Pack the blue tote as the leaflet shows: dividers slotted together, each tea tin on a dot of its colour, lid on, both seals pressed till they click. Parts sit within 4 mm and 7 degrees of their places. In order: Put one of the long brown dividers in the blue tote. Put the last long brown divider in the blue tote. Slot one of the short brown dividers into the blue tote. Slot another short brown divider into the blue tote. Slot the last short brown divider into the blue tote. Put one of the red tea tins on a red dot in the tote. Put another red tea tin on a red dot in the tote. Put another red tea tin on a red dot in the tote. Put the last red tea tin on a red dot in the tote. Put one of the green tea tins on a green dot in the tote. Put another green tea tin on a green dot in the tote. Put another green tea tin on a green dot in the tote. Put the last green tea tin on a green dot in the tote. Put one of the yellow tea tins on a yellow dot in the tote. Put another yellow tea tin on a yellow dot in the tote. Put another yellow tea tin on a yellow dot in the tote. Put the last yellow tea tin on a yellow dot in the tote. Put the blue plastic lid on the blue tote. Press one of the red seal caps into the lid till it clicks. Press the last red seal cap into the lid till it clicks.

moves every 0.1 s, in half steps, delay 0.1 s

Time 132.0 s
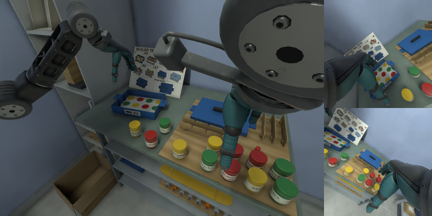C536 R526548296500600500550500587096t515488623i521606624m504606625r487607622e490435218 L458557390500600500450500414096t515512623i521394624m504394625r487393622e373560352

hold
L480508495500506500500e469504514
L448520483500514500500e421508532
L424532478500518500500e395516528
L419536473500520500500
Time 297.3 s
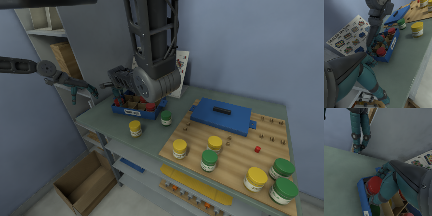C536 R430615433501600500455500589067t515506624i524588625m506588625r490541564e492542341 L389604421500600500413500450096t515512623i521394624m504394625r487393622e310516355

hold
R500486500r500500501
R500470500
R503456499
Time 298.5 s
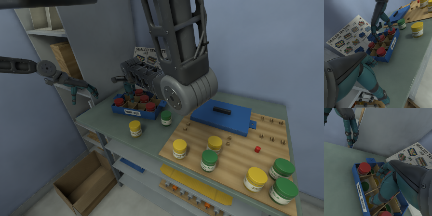C536 R456604420501600501462500593068t515505624i524588625m506588625r490540566e514540322 L389604421500600500413500450096t515512623i521394624m504394625r487393622e310515355

R590500458498508499500t500499500i500501500m500501500
R588500457498508499500
R588502457500508500500m500501500
R589502455500508500500t500499500
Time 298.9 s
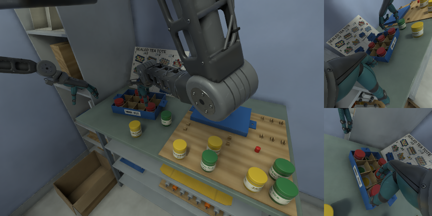C536 R475604411501600500468500595070t515505624i524589625m506589625r490540566e527534311 L389604421500600500413500450096t515512623i521394624m504394625r487393622e310515355

R588500454500508500500i500501500m500501500
R583500459500506500500
R577502462499506502500
R559512471497506501500
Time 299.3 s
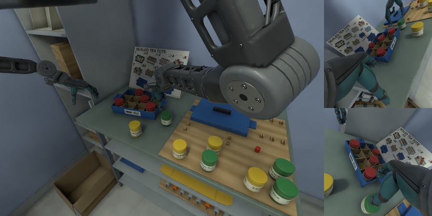C536 R493604401500600500473500596071t515504624i524590626m506590625r490540566e538524302 L389604421500600500413500450096t515512623i521394624m504394625r487393622e310515355

R539524479
R519530489
R506528496
R500516500
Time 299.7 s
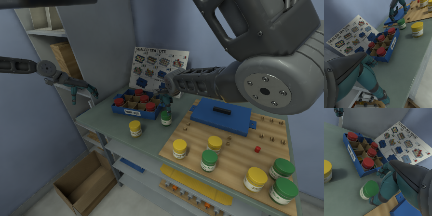C536 R498609399500600499474501597071t515504624i524590626m506590625r490540566e540522301 L389604421500600500413500450096t515512623i521394624m504394625r487393622e310516355

hold
hold
R500510500
R500520500t500501500
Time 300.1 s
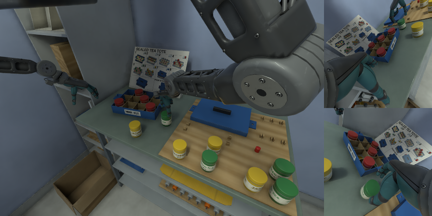C536 R499610399500600499474501597071t515504624i524590626m506590625r490540566e540523301 L389604421500600500413500450096t515512623i521394624m504394625r487393622e310516355

R500524500t500506500i499498500m500497500r500500499
R500522500t500502500i500498500m500498500r500499500
R500520500t500505500i500498500m500497500r500500499
R499514502t500498500m500499500r500500501
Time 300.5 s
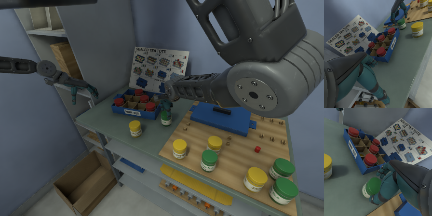C536 R498615398500600499474501597066t515507624i524588625m506588625r490540566e538525302 L389604421500600500413500450096t515512623i521394624m504394625r487393622e310516355

R500508500
Rm500501500
hold
Rt500505500i500495500m500495500
Rm500495500
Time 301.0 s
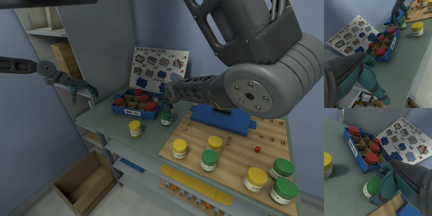C536 R498616398500600499474501597066t515506624i524587625m506587626r490540567e537525303 L389604421500600500413500450096t515512623i521394624m504394625r487393622e310516355

Rt500505500i500495500m500495500
Rt500504500i500495500m500495500
Rt500504500i500495500m500495500
Rt500504500i500495500m500495500
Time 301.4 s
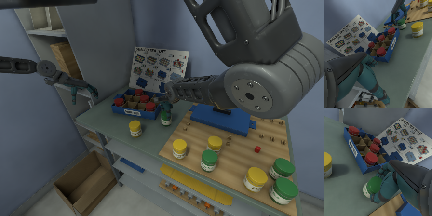C536 R498616398500600499474501597053t515512624i524580626m506580626r490540567e537525303 L389604421500600500413500450096t515512623i521394624m504394625r487393622e310516355

Rt500504500i500495500m500495500
Rt499500500i500499500m500499500
Rt500506499i499498499m500498499r500500499
Rt501512498i499496499m500496498r500500497
Rt501516498i499494499m500493498
Rt501514499i500493500r500500497
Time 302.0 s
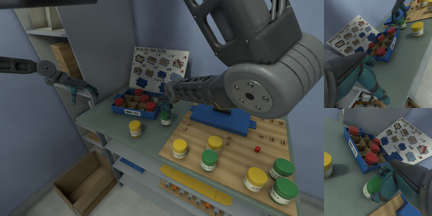C536 R498617398500600499474501597049t515515624i523578625m506578625r490540565e537525303 L389604421500600500413500450096t515512623i521394624m504394625r487393622e310516355

Rt501514498i500491499m500492498r500500497
Rr500500497
Rr500500497
R500498500t501515498i499492499m500492499r500500497
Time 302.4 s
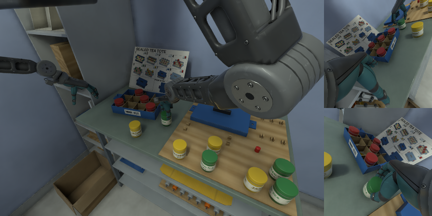C536 R498616398500600499474501597048t515515624i524577625m506577625r490540561e537525303 L389604421500600500413500450096t515512623i521394624m504394625r487393622e310516355

R502486501
R502470501m500493499r500501497
R502454501
R501440498
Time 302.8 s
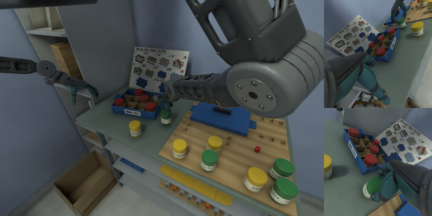C536 R499612399500600499474501597048t515514624i524577625m506577625r490541558e539523301 L389604421500600500413500450096t515512623i521394624m504394625r487393622e310516355

R501426498r500501499
R500420504
R488438530500498500500
R473462554500494500500
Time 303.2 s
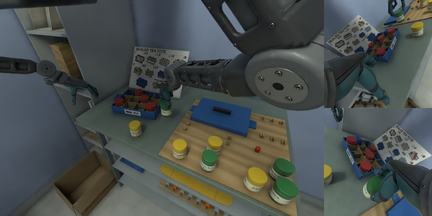C536 R498597399500600499474501596048t515514624i524577625m506577625r490542556e544519301 L389604421500600500413500450096t515512623i521394624m504394625r487393622e310515355

R464482573502492501500
R463494580500492500500
R460500581500492500500
R459498582500492500500
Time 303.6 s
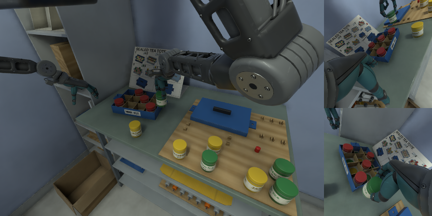C536 R492594412500600499469501595048t515514624i524577625m506577625r490542556e541525311 L389604421500600500413500450096t515512623i521394624m504394625r487393622e310516355

R462498582500492500500
R464496582500490500500
R462498582502490501500
R460498581502492501500
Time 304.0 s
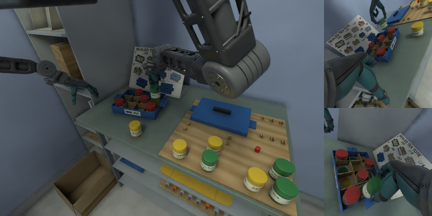C536 R483593432501600499462501593048t515514624i524577625m506577625r490542556e532532333 L389604421500600500413500450096t515512623i521394624m504394625r487393622e310516355

R461500579500492500500
R463500575500492500500
R469506563502494501500
R477516547502496501500
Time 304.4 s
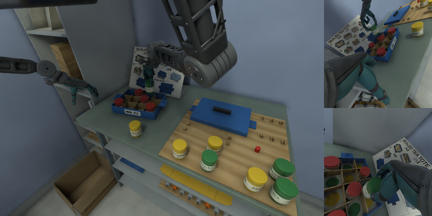C536 R474594449500600499457501590048t515514624i524577625m506577625r490542556e523533348 L389604421500600500413500450096t515512623i521394624m504394625r487393622e310516355

R488524525500498500500
R496524509
R500518500
hold
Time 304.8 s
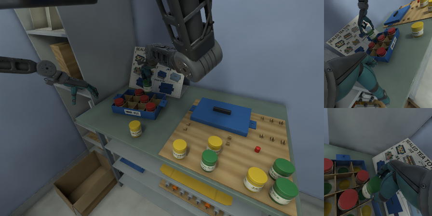C536 R472598454500600499455501590048t515514624i524577625m506577625r490542556e520533352 L389604421500600500413500450096t515512623i521394624m504394625r487393622e310516355

hold
hold
R501506498501500498500
R500514500
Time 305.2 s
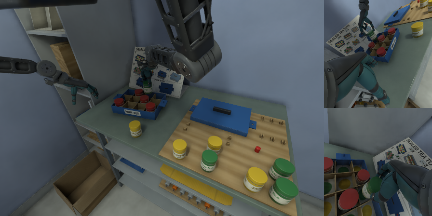C536 R472599454500600500455500590048t515514624i524577625m506577625r490542556e520533352 L389604421500600500413500450096t515512623i521394624m504394625r487393622e310516355

R500520500
R501520503501500498500
R500524500
R498528499
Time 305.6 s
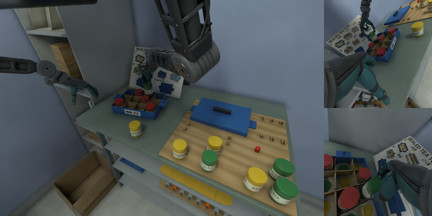C536 R472603454502600500455501589048t515514624i524577625m506577625r490542556e518534352 L389604421500600500413500450096t515512623i521394624m504394625r487393622e310516355

R500532500
R502530501
R502528501
R500526500
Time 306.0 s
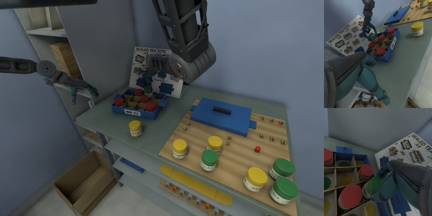C536 R472610454502600500455501589048t515514624i524577625m506577625r490542556e516534353 L389604421500600500413500450096t515512623i521394624m504394625r487393622e310516355

R497522501
R497518501
R500514500
R503510499
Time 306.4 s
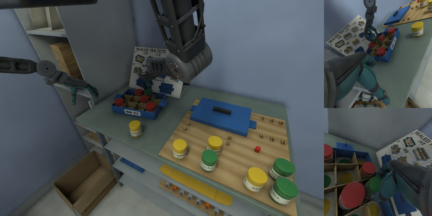C536 R472614454502600500455501589048t515514624i524577625m506577625r490542556e514534354 L389604421500600500413500450096t515512623i521394624m504394625r487393622e310516355

R500506500
R500502500
hold
hold
Rt501508499i499496499m500496499
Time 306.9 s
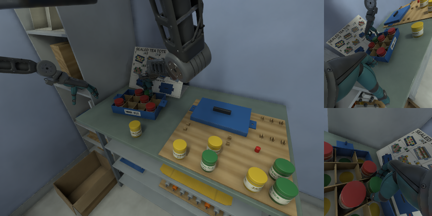C536 R472615454502600500455500589050t515513624i524578625m506577625r490542556e514534354 L389604421500600500413500450096t515512623i521394624m504394625r487393622e310516355

Rt500499500i500499500m500499500
Rt500498500i500502500m500502500
Rt500496500i500504500m500504500
Rt500492500i500510500m500511500r500499502
Rt500493500r500499505
Rt500496500i500505500m500506500r500499505
Rm500501500r500499506
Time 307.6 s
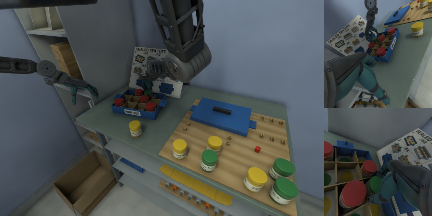C536 R472616454502600500455501590065t515507624i524586625m506587626r490541558e514535354 L389604421500600500413500450096t515512623i521394624m504394625r487393622e310516355

Rr500499505
hold
Rt500501500r500500502
hold
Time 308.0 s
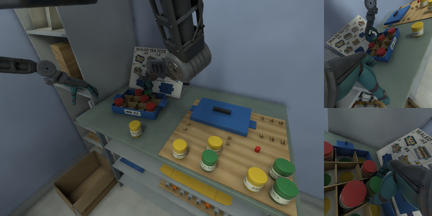C536 R472615454502600500455501590067t515506624i524587625m506588626r490540566e514535354 L389604421500600500413500450096t515512623i521394624m504394625r487393622e310516355

hold
R500486500
R500470500
R501454498
R504446491
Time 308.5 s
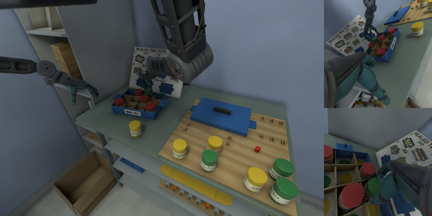C536 R472610454502600500455500590066t515506624i524587625m506588626r490540566e516534353 L389604421500600500413500450096t515512623i521394624m504394625r487393622e310516355

R518458464
R536480433498504499500t500499500e553498437
R545494413
R547498410499504502500
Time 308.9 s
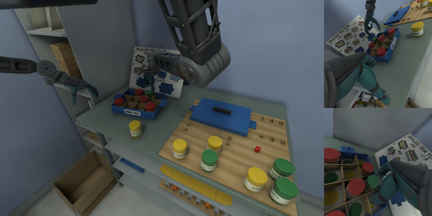C536 R478604441502600500457501590067t515506624i524587625m506588626r490540566e526534341 L389604421500600500413500450096t515512623i521394624m504394625r487393622e310516355

R547498410499504502500
R547500410500504500500i500501500m500501500
R549500410500504500500
R547500410499504502500
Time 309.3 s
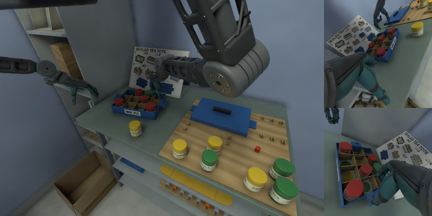C536 R489603422502600500460500592068t515506624i524588625m506588626r490540566e537529322 L389604421500600500413500450096t515512623i521394624m504394625r487393622e310516355

R547500410499504502500
R549502410500506500500
R550502409
R547500410500504500500t500499500i500501500
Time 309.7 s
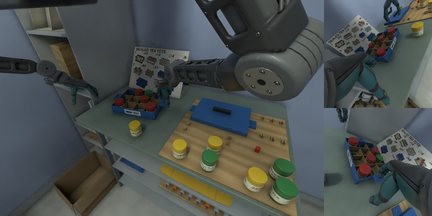C536 R499603402501600500463500593068t515506624i524588625m506588626r490540566e546519306 L389604421500600500413500450096t515512623i521394624m504394625r487393622e310516355

R549500410500504500500
R547502410497504501500
R547502410497504501500
R549502410500504500500t500499500m500501500
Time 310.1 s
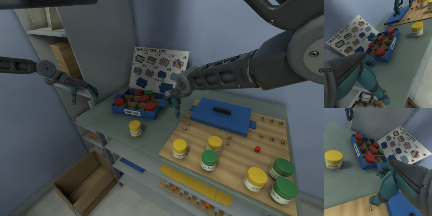C536 R509603383501600500466501594069t515505624i524589625m506588626r490540566e552505294 L389604421500600500413500450096t515512623i521394624m504394625r487393622e310516355

R547502410500504500500
R544500415500504500500
R527500446e504460475
R510500480e512480504
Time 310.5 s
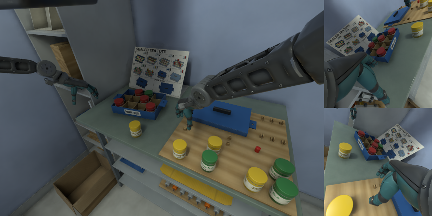C536 R518603366500600500468500595070t515504624i524589625m506589626r490540566e554493285 L389604421500600500413500450096t515512623i521394624m504394625r487393622e310515355

Re516490517
Re519492521
Re516490521
Re516490521
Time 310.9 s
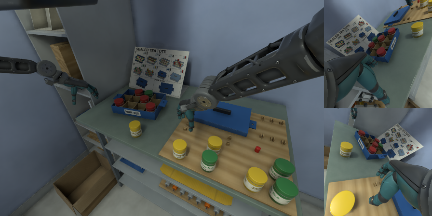C536 R518603366501600500468500595070t515504624i524589625m506589626r490540566e558491288 L389604421500600500413500450096t515512623i521394624m504394625r487393622e310516355

R500500500e515490523
Re515490523
R500500500e515490523
Re513490522
